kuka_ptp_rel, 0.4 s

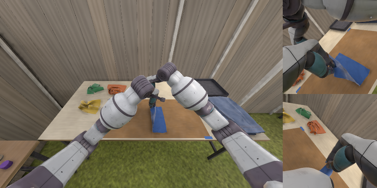R joints 53 30 -40 109 41 -85 23, 693 -73 1069, 1 1 -100, 91 42 1, 0, tips 19 44 154, 26 60 154, 6 61 153. L joints 45 14 -44 123 22 -102 32, 551 -75 1069, 1 0 -100, -91 42 -1, 0, tips 21 -44 154, 31 -62 155, 6 -60 153. Torso joints 562. Base. Head 0 42. Camera 121 -1 1549, 74 0 -67, 0 -100 0

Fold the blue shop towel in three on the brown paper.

R: PTP_REL {A1 -0.63, A2 -1.10, A3 -1.05, A4 -0.66, A5 -1.59, A6 0.89, A7 0.49}
L: PTP_REL {A1 -1.53, A2 1.78, A3 0.49, A4 0.39, A5 0.14, A6 1.77, A7 -0.68}
